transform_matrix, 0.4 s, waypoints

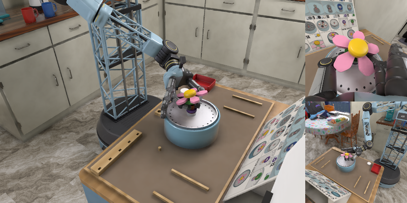R 750 -347 132, 83 -45 -32, -46 -89 3, 10, tips 0 -21 174, 30 105 172, 0 13 175, -30 103 173. Camera 1179 -950 666, -59 57 -58, 71 70 -4
matrix: 0.302 -0.463 0.834 0.750 -0.124 -0.886 -0.447 -0.347 0.945 0.032 -0.325 0.132; gripper: 0.010; thumb: 0.000 -0.021 0.174; index: 0.030 0.105 0.172; middle: 0.000 0.013 0.175; ring: -0.030 0.103 0.173

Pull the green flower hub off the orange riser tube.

matrix: 0.300 -0.461 0.835 0.753 -0.134 -0.887 -0.442 -0.348 0.945 0.020 -0.328 0.127; gripper: 0.000; thumb: 0.000 -0.006 0.169; index: 0.030 0.108 0.170; middle: 0.000 -0.008 0.166; ring: -0.030 0.096 0.176
